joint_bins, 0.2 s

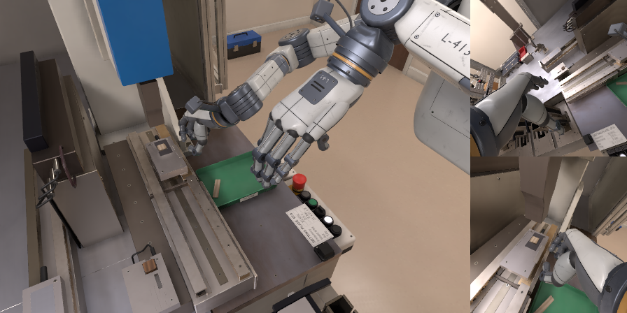R joints 41 53 -51 97 16 -93 127, 511 -365 106, 42 -3 -91, 7 -100 6, 14, tips 17 26 107, 17 67 108, 6 43 74, -10 40 66, -21 39 59. L joints 102 12 -82 102 66 -97 87, 440 -49 305, 0 0 -100, -100 0 0, 96, tips 15 12 123, 21 -106 124, 4 -106 125, -13 -107 122, -28 -104 102. Torso joints 755. Camera 671 225 632, -32 -65 -68, -89 45 -1

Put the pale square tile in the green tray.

130 125 133 111 127 139 131 38 128 128 128 128 128 128 128 128 128 128 128 128 128 128 128 128 128 128 128 128 128 128 255 128 128 128 128 128 128 128 128 128 128 128 128 128 128 128 128
